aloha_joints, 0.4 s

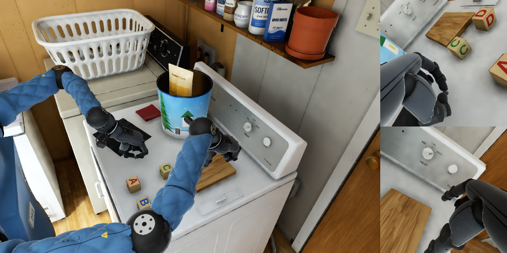R joints 102 21 -86 64 -113 68 -128, 726 -125 135, 1 10 -99, 100 -6 1, 66, tips 17 -9 123, 29 101 125, 6 44 75, -13 40 67. L joints 98 40 -94 124 52 -75 75, 497 99 46, 0 1 -100, -97 26 0, 0, tips 17 -35 106, 25 -55 108, 6 -45 65, -13 -42 58. Torso joints 304. Camera 312 -605 782, 40 66 -64, 87 -49 3
[1.707, 0.692, -1.643, 2.160, 0.910, -1.309, 1.306, 0.00, 0.017, -0.035, 0.106, 0.025, -0.055, 0.108, 0.006, -0.045, 0.065, -0.013, -0.042, 0.058, 1.783, 0.366, -1.494, 1.124, -1.979, 1.187, -2.231, 0.68, 0.017, -0.009, 0.123, 0.029, 0.101, 0.125, 0.006, 0.044, 0.075, -0.013, 0.040, 0.067, 0.304]

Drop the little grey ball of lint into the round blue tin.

[1.802, 0.697, -1.608, 2.137, 0.991, -1.358, 1.317, 0.00, 0.018, -0.038, 0.105, 0.025, -0.052, 0.107, 0.006, -0.045, 0.065, -0.013, -0.041, 0.059, 1.782, 0.366, -1.495, 1.124, -1.979, 1.186, -2.231, 0.68, 0.018, -0.010, 0.123, 0.029, 0.102, 0.125, 0.006, 0.044, 0.075, -0.013, 0.040, 0.067, 0.304]
